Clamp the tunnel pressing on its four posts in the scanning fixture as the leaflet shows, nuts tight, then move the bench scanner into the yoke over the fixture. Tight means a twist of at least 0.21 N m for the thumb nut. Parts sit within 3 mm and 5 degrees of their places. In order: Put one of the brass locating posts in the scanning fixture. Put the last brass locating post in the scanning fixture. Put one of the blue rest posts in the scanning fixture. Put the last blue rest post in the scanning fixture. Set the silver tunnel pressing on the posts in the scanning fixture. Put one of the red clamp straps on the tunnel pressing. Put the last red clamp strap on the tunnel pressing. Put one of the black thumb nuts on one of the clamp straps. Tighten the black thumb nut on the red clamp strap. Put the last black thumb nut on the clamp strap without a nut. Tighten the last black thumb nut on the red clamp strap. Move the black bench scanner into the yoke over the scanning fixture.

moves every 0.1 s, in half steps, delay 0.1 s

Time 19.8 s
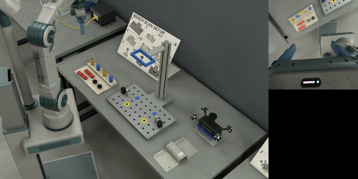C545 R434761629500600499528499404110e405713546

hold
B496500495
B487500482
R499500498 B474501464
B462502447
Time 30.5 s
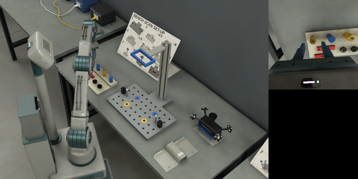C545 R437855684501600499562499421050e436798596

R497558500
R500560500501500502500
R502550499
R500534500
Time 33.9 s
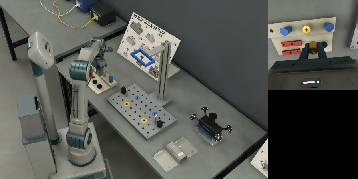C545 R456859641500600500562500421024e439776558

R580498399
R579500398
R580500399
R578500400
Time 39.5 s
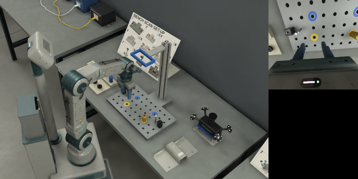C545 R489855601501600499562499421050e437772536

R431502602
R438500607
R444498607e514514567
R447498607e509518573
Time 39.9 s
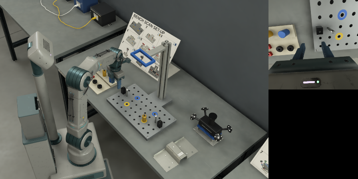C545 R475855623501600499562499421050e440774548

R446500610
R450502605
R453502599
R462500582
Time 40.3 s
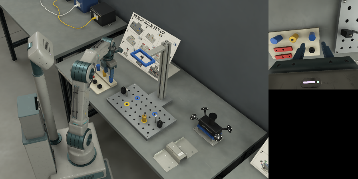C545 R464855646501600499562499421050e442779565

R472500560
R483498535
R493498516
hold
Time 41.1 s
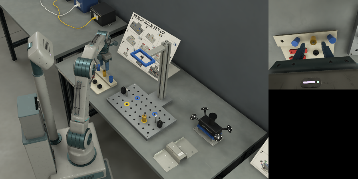C545 R458858657500600499562499421050e442782572

R499558498
R500548500
R500534500
R499518498
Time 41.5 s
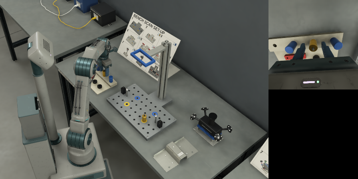C545 R458869657500600499562499421050e443784575

hold
hold
hold
R502500499500500500460
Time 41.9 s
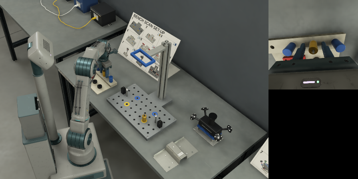C545 R458870657500600499562499421050e443784575

R502500499500500500460
R500498500500500500465
hold
R500496500
R500486500
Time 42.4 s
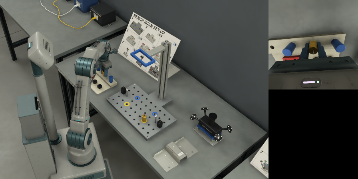C545 R458870657500600499562499421024e443784575

R500472500
R500458500
R499452498
R499454498
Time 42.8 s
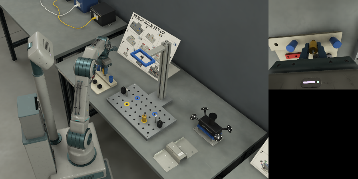C545 R458863657500600499562499421024e442783573

R500462500
R500478500
hold
hold
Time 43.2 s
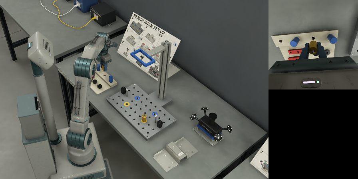C545 R458858657500600499562499421024e442782572

hold
R500500479
R502498456
R506496427
R512496409
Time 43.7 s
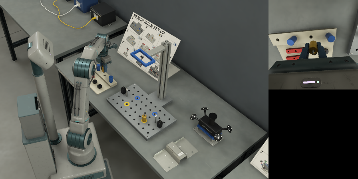C545 R458858650500600500562499422024e441779564

R529498395
R548500392
R563502398
R571500404
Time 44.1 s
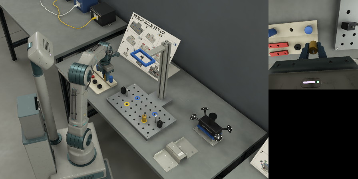C545 R466858629500600500562500422024e438774547

R575500409
R576500410
R576502413
R574504417
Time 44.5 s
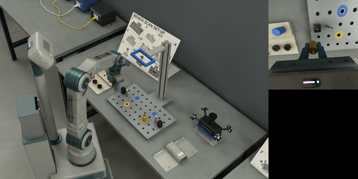C545 R481859609500600500562500421024e437772537

R564506430
R549510446
R528520468
R513526487
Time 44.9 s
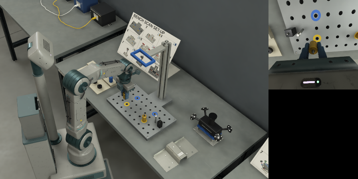C545 R494861595500600500562500421024e437772535

R503518497
hold
hold
R500498500
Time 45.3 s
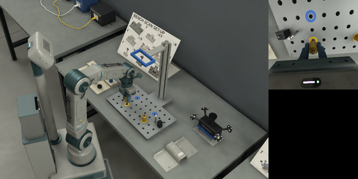C545 R494864595500600499562499421024e438772536

hold
R500502500
R500506500
R500510500
R502512499
R502514499
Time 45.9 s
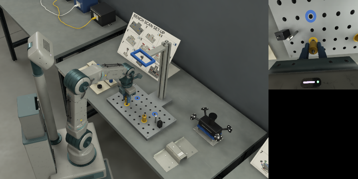C545 R494866595500600499562499421024e439772537

R500514500
R500508500
hold
hold
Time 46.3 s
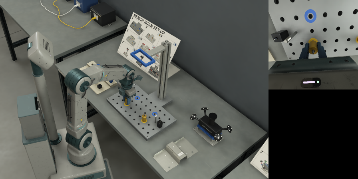C545 R494868595500600499562499421024e439772538

R502504499
R502510499
R503516500
R503514500
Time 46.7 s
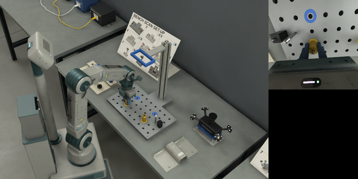C545 R494870595500600499562500421024e440772538

R502508499
hold
hold
R502506499500500500526
hold
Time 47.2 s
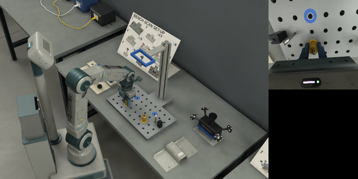C545 R494871595500600499562499421024e440772538

hold
hold
R498488501
R500470503
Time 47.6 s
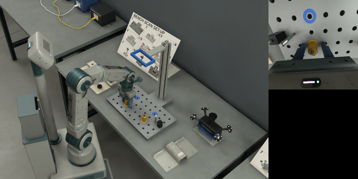C545 R495871594500600499562499421050e440772538

R500448500
R502432499
R495432507
R483450520
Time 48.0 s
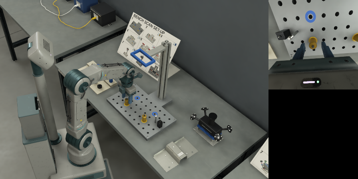C545 R495859595501600500562499421050e437772534

R465474540
R448492559
R439502577
R438506591
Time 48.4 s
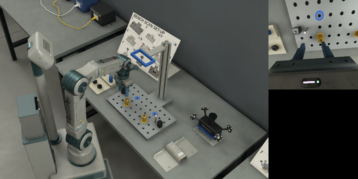C545 R486855605501600499562499421050e437772537

R444508602
R452510608
R461510606
R466510599e513518575
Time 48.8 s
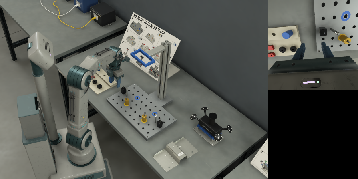C545 R475856626500600499562499421050e442775551

R473508583
R479506562
R488502536
R494500515
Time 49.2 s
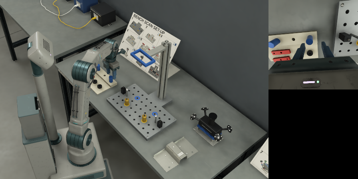C545 R470858642500600499562499421050e443778562

hold
hold
hold
R499516498
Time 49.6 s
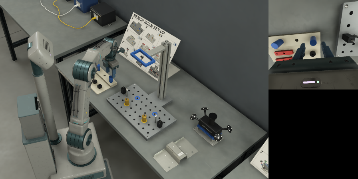C545 R469858643500600499562499421050e443778562

R499534498
R499548498
R502548499
R502540499
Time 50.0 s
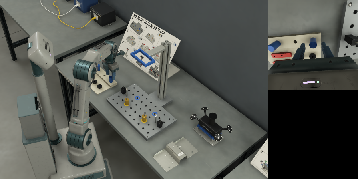C545 R469865643500600499562499421050e444779564

R500528500
R499516498
hold
R500500500
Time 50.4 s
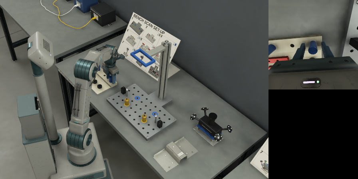C545 R469871643500600499562499421050e444779565

hold
R500500500500500500460
R500498500500500500460
R500498500500500500460
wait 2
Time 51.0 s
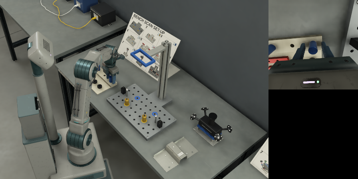C545 R469870643500600499562499421050e444779565

R500500500500500500462
hold
hold
R500498500
R500486500
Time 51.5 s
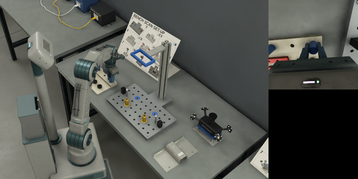C545 R469870643500600499562499421024e444779565

R500472500
R500460500
R500454500
R502454499
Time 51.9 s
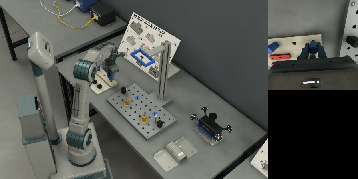C545 R469863643500600499562499421024e443778563

R502462499
R500480500
hold
hold
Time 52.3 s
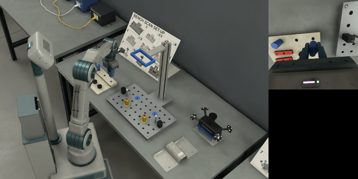C545 R469858643500600499562499421024e443778562

hold
R521500490
R544500478
R573498465
R592498454
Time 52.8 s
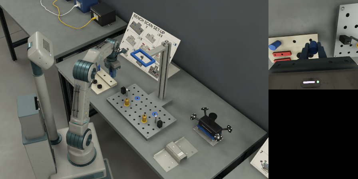C545 R475858640500600499562499422024e445778560

R600500439
R598502423
R589504410
R581506401
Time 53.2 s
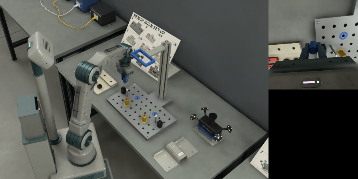C545 R496858626500600500562500422024e449776555

R579504398
R579502398
R579500398
R577500399
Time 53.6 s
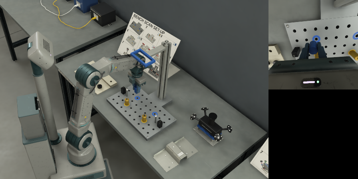C545 R513859604500600500562500422024e450775548

R577502399
R575504403
R566504416
R551506434
